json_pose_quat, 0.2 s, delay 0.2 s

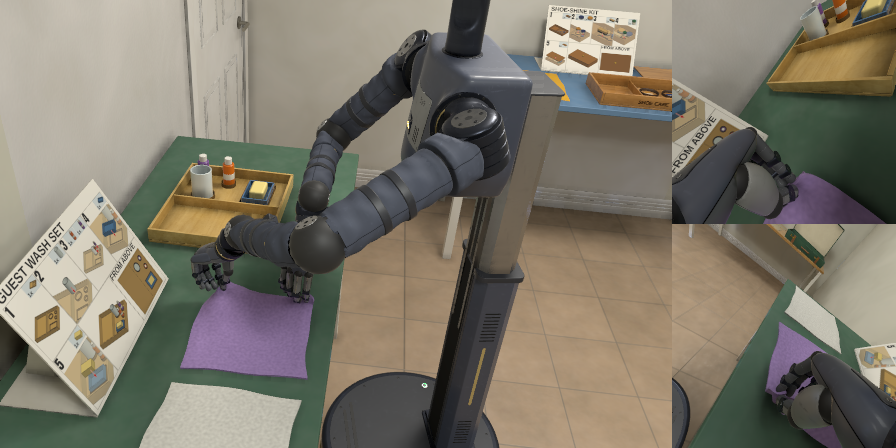R 341 71 52, -1 0 -100, 30 95 -1, 3, tips 15 48 121, 21 64 125, 4 68 125, -12 60 121, -28 63 109. L 543 30 52, 0 0 -100, -71 70 0, 1, tips 15 -29 124, 20 -44 123, 4 -45 125, -13 -47 121, -28 -49 109. Base. Camera 431 1194 975, -11 -83 -54, -99 9 6
{"right": {"position": [0.341, 0.071, 0.052], "rotation": [0.004, -0.153, -0.988, 0.003], "gripper": 0.003, "thumb": [0.015, 0.048, 0.121], "index": [0.021, 0.064, 0.125], "middle": [0.004, 0.068, 0.125], "ring": [-0.012, 0.060, 0.121], "little": [-0.028, 0.063, 0.109]}, "left": {"position": [0.543, 0.030, 0.052], "rotation": [0.002, 0.386, -0.923, 0.000], "gripper": 0.001, "thumb": [0.015, -0.029, 0.124], "index": [0.020, -0.044, 0.123], "middle": [0.004, -0.045, 0.125], "ring": [-0.013, -0.047, 0.121], "little": [-0.028, -0.049, 0.109]}, "base": [0.000, 0.000, 0.000]}

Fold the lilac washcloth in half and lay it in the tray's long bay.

{"right": {"position": [0.340, 0.071, 0.064], "gripper": 0.000, "thumb": [0.017, 0.062, 0.115], "index": [0.021, 0.052, 0.122], "middle": [0.005, 0.063, 0.123], "ring": [-0.012, 0.062, 0.122]}, "left": {"position": [0.543, 0.030, 0.064], "rotation": [-0.002, 0.386, -0.923, 0.000], "gripper": 0.000, "thumb": [0.017, -0.054, 0.116], "index": [0.019, -0.035, 0.119], "middle": [0.005, -0.041, 0.122], "ring": [-0.012, -0.047, 0.122]}}
